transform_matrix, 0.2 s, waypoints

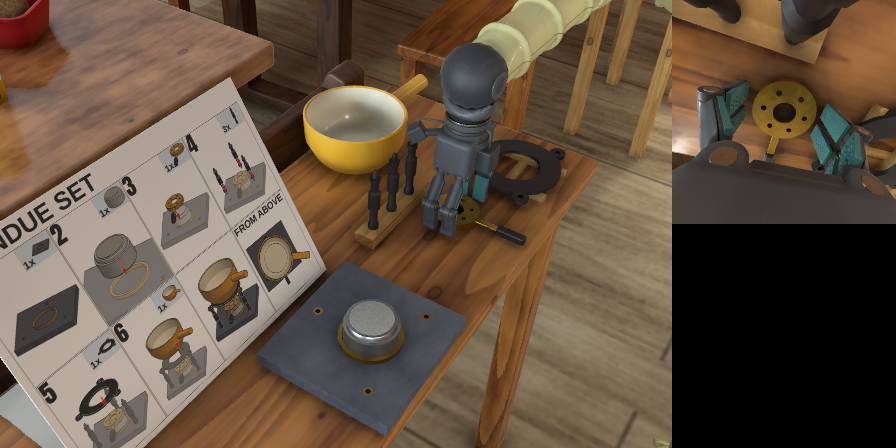R 587 -3 16, 0 0 -100, 0 -100 0, 90. Camera 216 824 770, 44 -61 -66, -81 -58 0
matrix: 1.000 0.002 0.000 0.587 0.002 -1.000 0.001 -0.003 0.000 -0.001 -1.000 0.016; gripper: 0.090

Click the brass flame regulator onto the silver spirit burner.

matrix: 1.000 0.002 0.001 0.587 0.002 -1.000 0.001 -0.004 0.001 -0.001 -1.000 0.016; gripper: 0.056
